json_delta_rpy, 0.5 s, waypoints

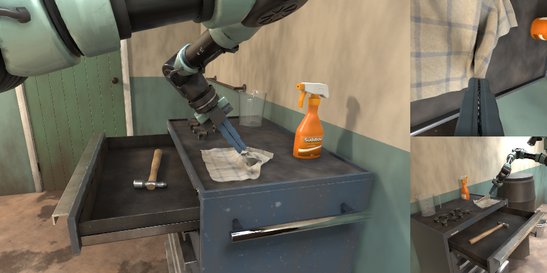R 448 299 183, 61 0 -79, 79 -5 61, 1. Camera 205 -278 405, 24 92 -30, 97 -25 2

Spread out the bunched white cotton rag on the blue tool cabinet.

{"arm": {"position": {"x": -23.2, "y": -3.8, "z": -21.0}, "rotation": {"roll": 0.0, "pitch": 0.2, "yaw": -0.1}, "grip": 0.00}}
